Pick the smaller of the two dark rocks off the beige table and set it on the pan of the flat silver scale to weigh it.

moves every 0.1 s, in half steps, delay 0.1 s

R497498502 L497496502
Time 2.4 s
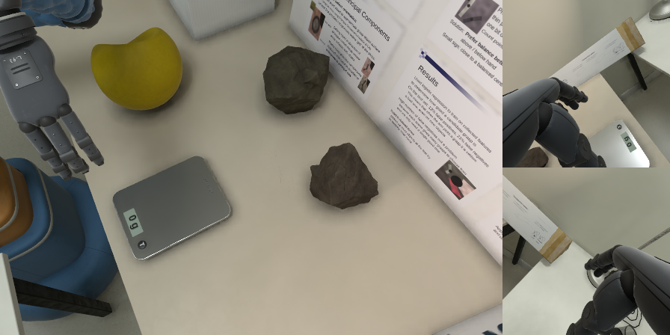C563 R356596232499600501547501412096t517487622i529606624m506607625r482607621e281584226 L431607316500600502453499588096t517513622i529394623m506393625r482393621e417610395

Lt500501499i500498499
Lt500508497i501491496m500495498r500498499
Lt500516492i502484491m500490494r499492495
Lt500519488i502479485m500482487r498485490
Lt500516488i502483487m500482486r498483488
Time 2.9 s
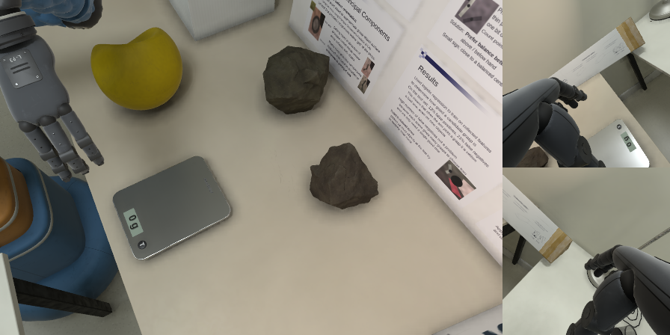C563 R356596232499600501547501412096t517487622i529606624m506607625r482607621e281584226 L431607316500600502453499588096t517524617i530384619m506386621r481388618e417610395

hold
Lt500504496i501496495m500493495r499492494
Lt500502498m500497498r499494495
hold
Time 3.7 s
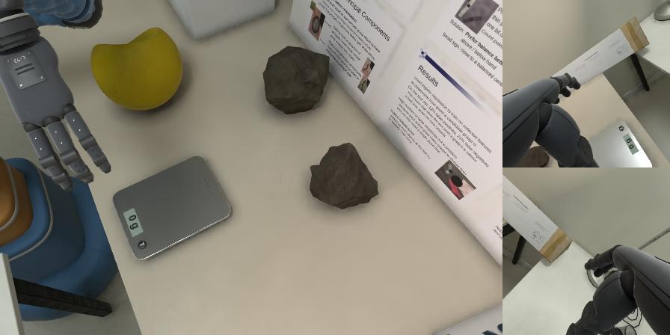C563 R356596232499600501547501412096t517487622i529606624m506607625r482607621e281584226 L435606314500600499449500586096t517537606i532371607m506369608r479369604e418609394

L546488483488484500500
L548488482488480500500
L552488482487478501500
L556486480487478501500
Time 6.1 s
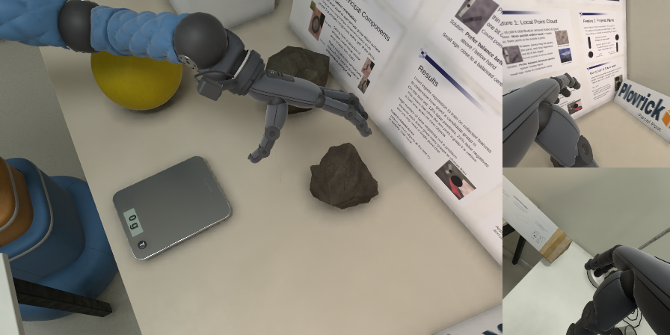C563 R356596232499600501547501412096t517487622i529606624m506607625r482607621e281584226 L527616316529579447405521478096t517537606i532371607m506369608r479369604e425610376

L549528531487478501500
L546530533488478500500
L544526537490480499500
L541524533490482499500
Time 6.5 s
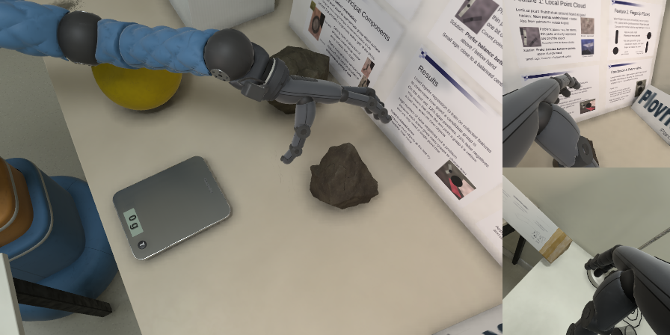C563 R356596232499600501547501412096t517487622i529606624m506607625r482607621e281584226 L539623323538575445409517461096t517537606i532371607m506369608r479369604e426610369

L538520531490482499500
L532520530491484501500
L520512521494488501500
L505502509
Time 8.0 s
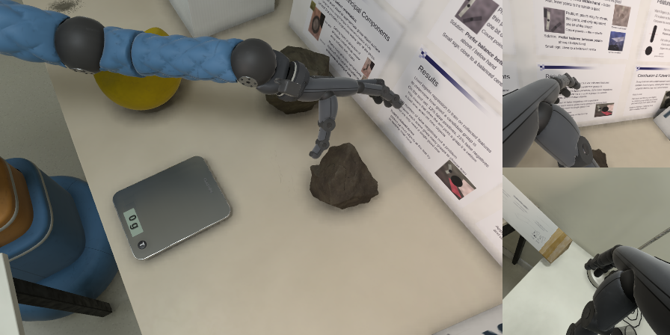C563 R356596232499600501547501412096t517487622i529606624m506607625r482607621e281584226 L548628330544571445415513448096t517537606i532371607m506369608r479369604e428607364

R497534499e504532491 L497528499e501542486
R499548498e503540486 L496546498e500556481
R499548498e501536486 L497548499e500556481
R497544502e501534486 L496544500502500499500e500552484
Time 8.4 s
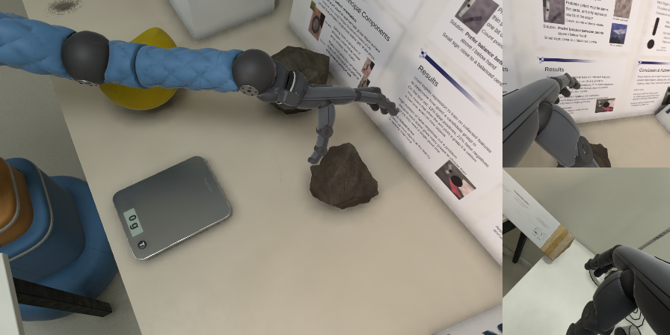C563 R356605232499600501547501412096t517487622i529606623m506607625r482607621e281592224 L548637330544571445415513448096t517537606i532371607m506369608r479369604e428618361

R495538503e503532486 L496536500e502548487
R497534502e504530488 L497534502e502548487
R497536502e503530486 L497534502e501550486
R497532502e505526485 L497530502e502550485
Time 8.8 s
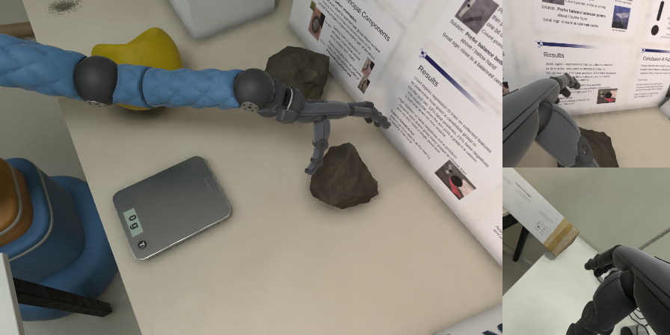C563 R356615232499600501547501412096t517487622i529606623m506607625r482607621e281599221 L548646330545571446415514448096t517537606i532371607m506369608r479369604e428630359

R497522502e508522486 L497520502e503548486
R495506503 L497504502497500499500e503528486
Le501506490
L495490503
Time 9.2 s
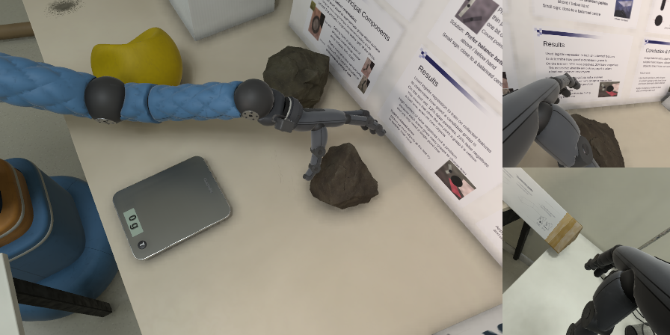C563 R356619232499600501547501412096t517487622i529606623m506607625r482607621e282601219 L548650330545570445415513448096t517537606i532371607m506369608r479369604e428637357

hold
hold
L497500499
L497502499
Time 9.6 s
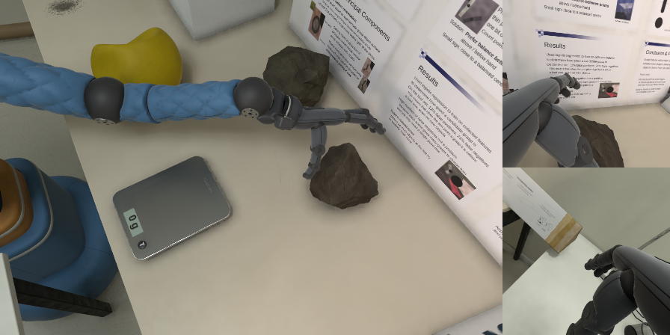C563 R356619232499600501547501412096t517487622i529606623m506607625r482607621e282601219 L548650330545571445415513448096t517537606i532371607m506369608r479369604e428637357

L497504499
L498506497
L498506497
L496506498
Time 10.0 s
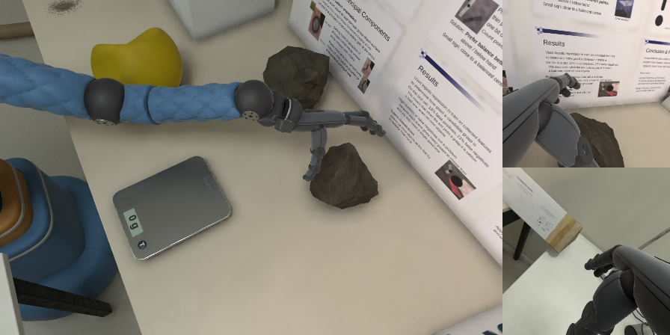C563 R356619232499600501547501412096t517487622i529606623m506607625r482607621e282602219 L548652330545571445415513448096t517537606i532371607m506369608r479369604e428637357

L498508497
L498508497
L498508497502500499500
L499506498
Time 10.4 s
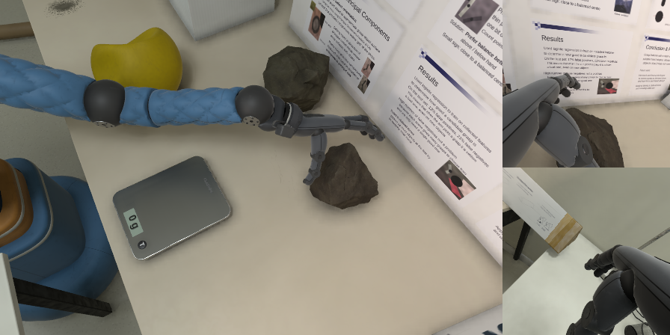C563 R356619232499600501547501412096t517487622i529606623m506607625r482607621e282602219 L548654329545571445415513448096t517537606i532371607m506369608r479369604e428637356

L499506498
L499506498
L498508497
L498506497
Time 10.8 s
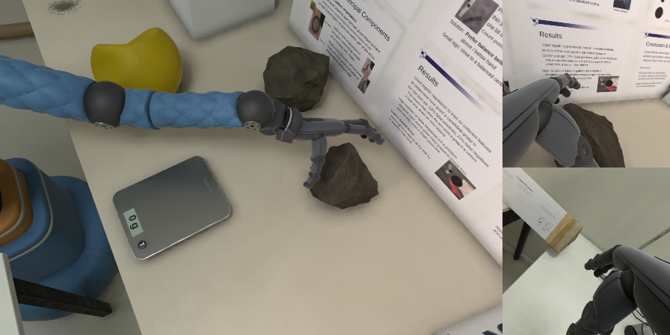C563 R356619232499600501547501412096t517487622i529606623m506607625r482607621e282602219 L549657328545571445415514448096t517537606i532371607m506369608r479369604e428637355

L499508498
L497508499
L497506499
L497502499
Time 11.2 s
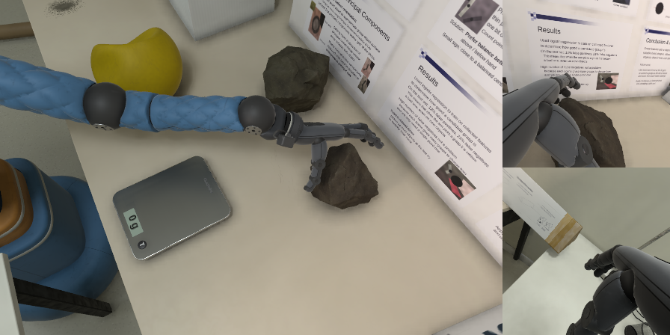C563 R356619232499600501547501412096t517487622i529606623m506607625r482607621e282602219 L549659327545571445415514448096t517537606i532371607m506369608r479369604e428637354

hold
hold
Lt500499501i500501502m500502502r500502502
Lt500495503i499505504m500505504r501505505
Li499506505m500505505r501505505
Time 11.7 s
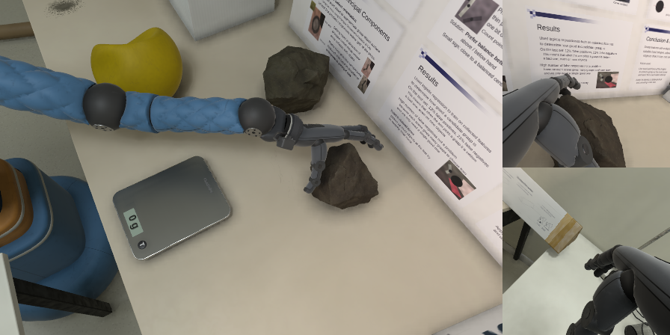C563 R356619232499600501547501412096t517487622i529606623m506607625r482607621e282602219 L549660327545571445416514448096t517536607i532372608m506371610r480371606e428637354

Lt500496503i499506505m500505504r501506505
Lt500496505i499505504m500505504r501506505
Lt500496505i499505504m500506504r501506504
Lt500495505i499505504m500505504r501506504
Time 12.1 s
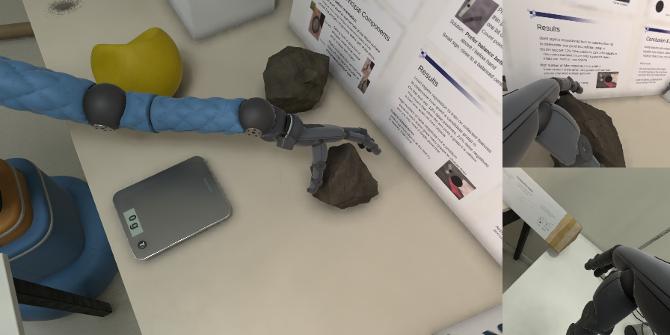C563 R356619232499600501547501412096t517487622i529606623m506607625r482607621e282602219 L549660327545571445416514448096t517529613i531379614m506378615r481379613e428637354

Lt500496503i499505504m500505504r501506504
Li499506504m500505504r501505503
Lt500498500i499507504m500506503r501505503
Lt500498500i499507504m500506503r501505503
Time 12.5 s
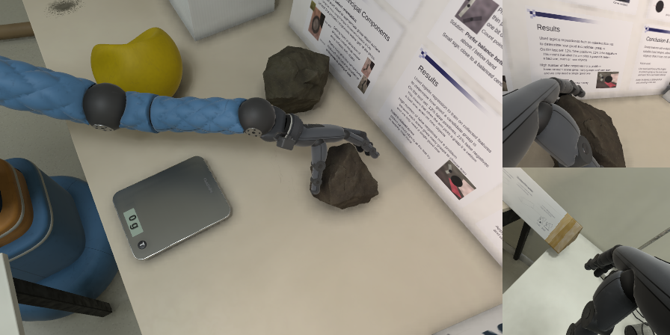C563 R356619232499600501547501412096t517487622i529606623m506607625r482607621e282602219 L549660327545571445416514448096t517525616i530386619m506384620r481386617e428637354

Lt500496500i499506503m500506503r500505503
Lt500495502i499505503r500505503
Lt500495503i500501500m500504503r500505502
Lt500496503i500499500m500504502r500505501
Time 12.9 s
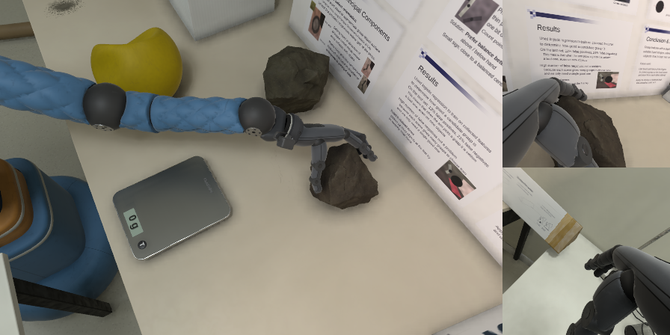C563 R356619232499600501547501412096t517487622i529606623m506607625r482607621e282602219 L549660327545571445415514448096t517520618i529391622m506390623r482392620e428637354

Lt500495503i500499499m500505501r500505501
Lt500494503m500506501r501506500
Lt500494502m500505500r501506500
Lt500494502m500505500r500505500
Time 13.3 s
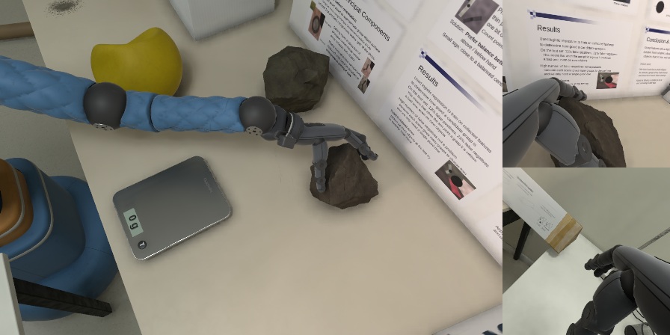C563 R356619232499600501547501412096t517487622i529606623m506607625r482607621e282602219 L550660328545571445415514448096t517513622i529391622m506397625r483400621e429637354

Lm500504500r500505500
Lt500502499m500505500r501505500
Lm500505500r500505500
Lm500505500r500505500
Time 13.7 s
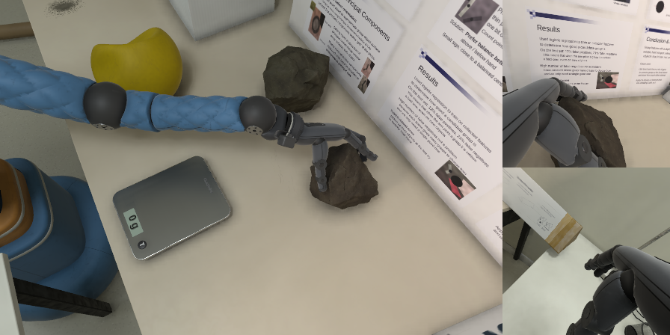C563 R356619232499600501547501412096t517487622i529606623m506607625r482607621e282602219 L549659328544571445415513449096t517513622i529391622m506403625r483406621e429637354

Lt500502499m500505500r500505500
Li500501500m500500499r500499500
Lt500492502i499507503m500502500r500496500
Lt500480504i499513504m500505500
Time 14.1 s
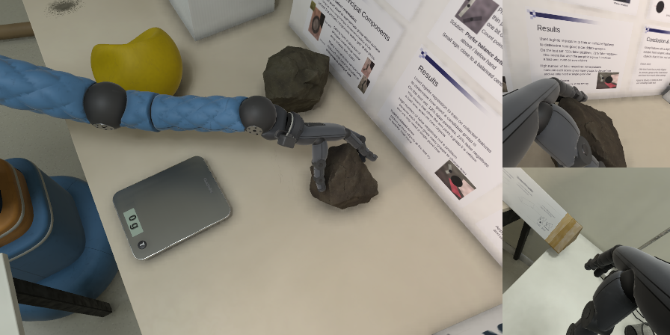C563 R356619232499600501547501412096t517487622i529606623m506607625r482607621e282602219 L549659328545571445415513449096t517513621i529394623m506405624r483407621e429637354

Lt500471504i499517504m500509500
Lm500509500
L496500498502500499500t501467504i499517502m500517499r500503500
Lt501467504i499512501r501507500
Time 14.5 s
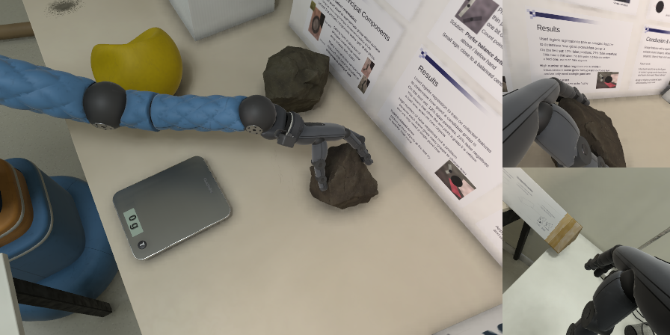C563 R356619232499600501547501412096t517487622i529606623m506607625r482607621e282602219 L549659327544571445415513449086t517509623i528406626m506406624r483406621e429636354

Li500509501m500517499
Lt500467503i500507500
Li500507501r500504500
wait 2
L497500499
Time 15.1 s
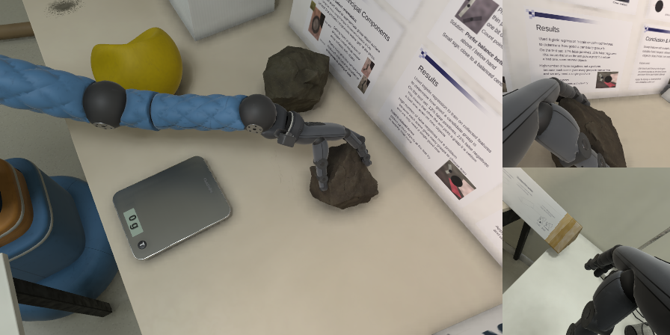C563 R356619232499600501547501412096t517487622i529606623m506607625r482607621e282602219 L549659327544571445415513449085t517508623i528406626m506406625r484410621e429636354

L497498499
L496494498
L496492498
L496488498i501507501m500518499
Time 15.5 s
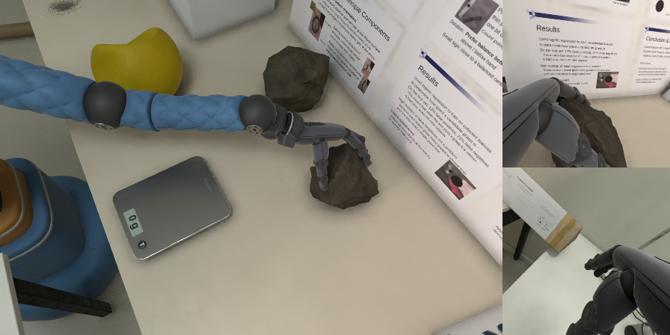C563 R356619232499600501547501412096t517487622i529606623m506607625r482607621e282602219 L549659327544571445415513449085t517508623i528407626m506406625r484410621e429637354

L496484498t499468503i501507501
R496496500 L496480500i501507501r500504500
L496474500i501507501
L497470502i501507501
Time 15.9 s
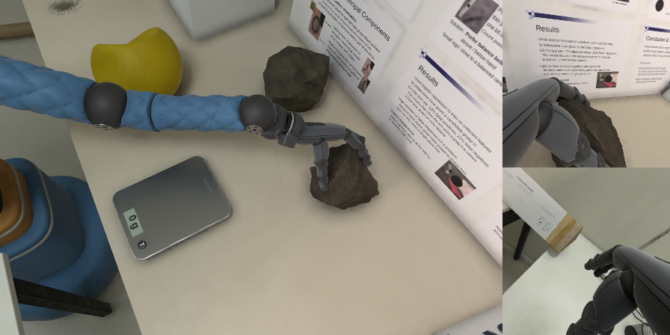C563 R356619232499600501547501412096t517487622i529606623m506607625r482607621e282602219 L549659327543572446415512449085t516507624i528406626m506405625r484410621e429637354

L495466503t501469503i501507501
L497472502t503470503i501506500
L499486503t505474502i500508500r500504500
Lt505485502i500503500m500513498
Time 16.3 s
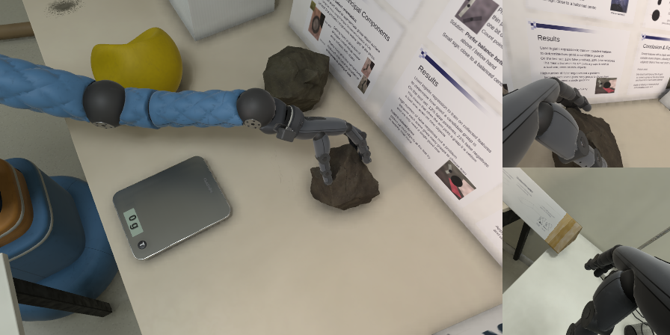C563 R355619232499600501547501412096t517487622i529606623m506607625r482607621e282601219 L549654327544571445415513449068t515497626i527415627m506410625r484413621e429636355

Lt503492501i500498500m500511498r499502501
Lt501499500i501493499m500508499r500499500
Lt501504499i501491499m500504500
Lt500504499m500503500
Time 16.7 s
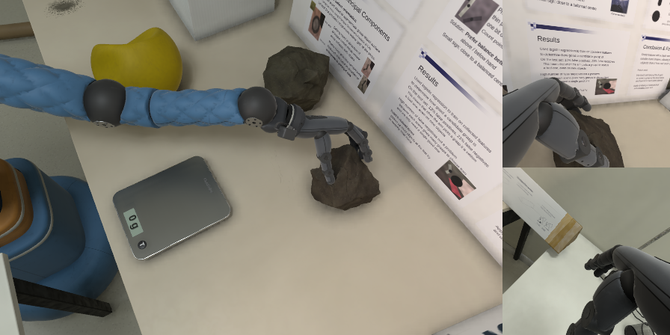C563 R356619232499600501547501412096t517487622i529606623m506607625r482607621e282602219 L549654328544571445415514449071t517499625i527410626m506412625r484414621e429636355

Lt500501500i500501500m500501500r500501500
Lt500498501i499506501m500499500
Lt500498501i500504501m500499500r500500501
Lt500499500i500501501m500498500r500498500
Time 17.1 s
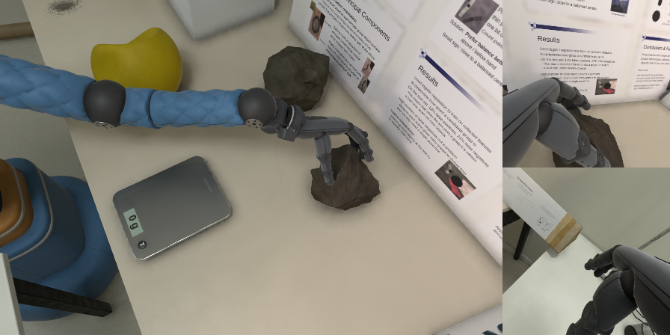C563 R356619232499600501547501412096t517487622i529606623m506607625r482607621e282601219 L549654327545571445415514449072t518500625i527412627m506411625r484414621e429636355

Lt500501500i500498501m500498500r500497500
L497498499t500504499i500497501m500495500r499494500
Lt499516494i501487497m500484500r499484500
Lt499526489i502479493m500478496r498480497
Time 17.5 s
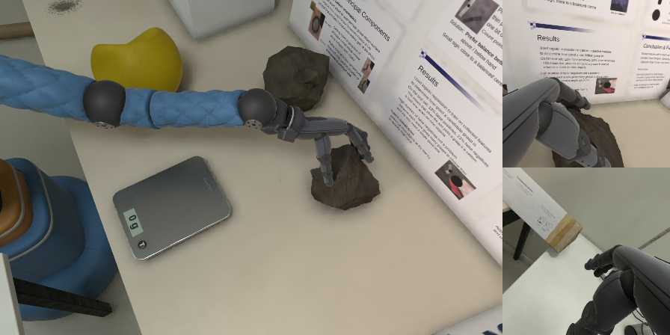C563 R356619232499600501547501412096t517487622i529606623m506607625r482607621e282602219 L549654327544571446415514449083t517505624i528407627m506403625r483405622e429636355

Lt499526489i502478491m500478492r498478493
Lt500520488i503475486m500484491r498482491
Lt500513490i503477484m500483487r498479486
hold
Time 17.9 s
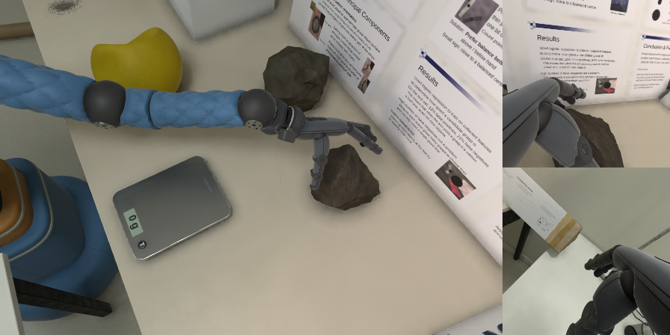C563 R356619232499600501547501412096t517487622i529606623m506607625r482607621e282601219 L549654327544571446415514449096t517534610i531379614m506378615r481379611e429636355

Lt500503497i501491492m500491493
Lt500501498m500496497r500497497
Lt500501499
hold
L493494500501496497500
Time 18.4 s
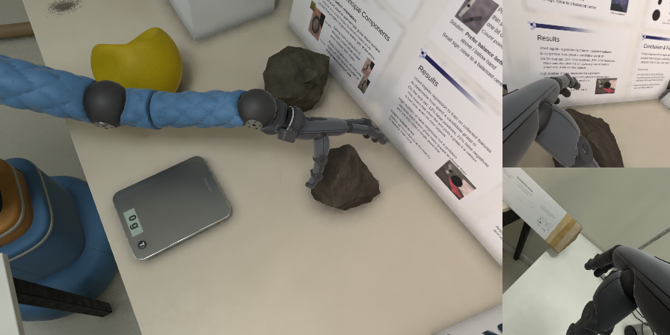C563 R356619232499600501547501412096t517487622i529606623m506607625r482607621e282601219 L549654327545571446415514449096t517537606i532370607m506369608r480370604e429636355

L490490499502490492500
L487486498503486489500
L488484500504482488500
L487484498503480486500
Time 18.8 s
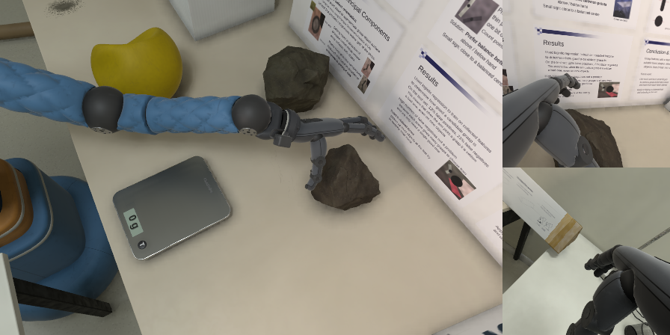C563 R356619232499600501547501412096t517487622i529606623m506607625r482607621e282601219 L548652327553569451421520442096t517537607i532370606m506369608r480370604e426641352

L487486498504478483500
L489486497506478482500
L490486495506476482500
L487486494506476482500
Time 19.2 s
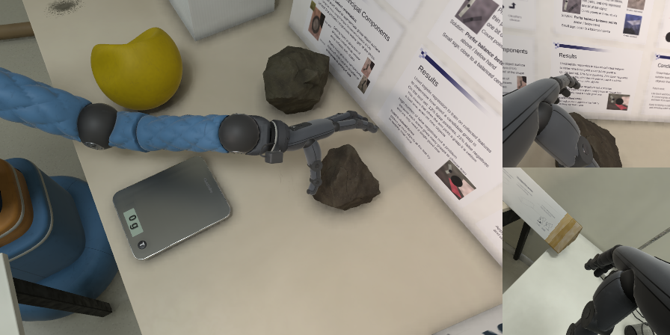C563 R356619232499600501547501412096t517487622i529606623m506607625r482607621e282601219 L547650327568563463434531431096t517537607i532370606m506369608r480370604e422647344

L487488494505476481500
L490488495505476481500
L490488495506476482500
L490488495506476482500
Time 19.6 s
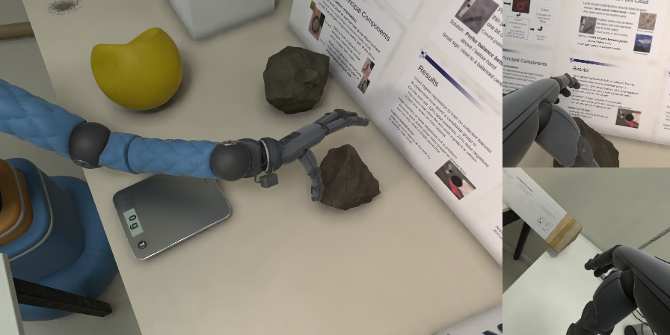C563 R356619232499600501547501412096t517487622i529606623m506607625r482607621e282601219 L545647327582554479453541422096t517537607i532370606m506369608r480370604e419648336

L490488492506476482500
L490490492505478485500
L493490493503482486500
L494490494503484486500
